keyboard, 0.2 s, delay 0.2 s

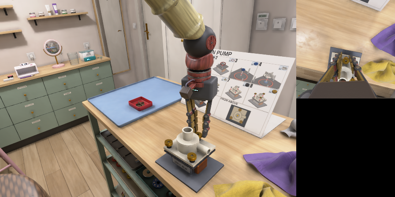R 126 365 514, 1 100 1, 81 0 -58, 24. Camera 466, -4 42 91, 99 11 0

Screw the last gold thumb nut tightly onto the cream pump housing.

> d1 s3 e20 x9
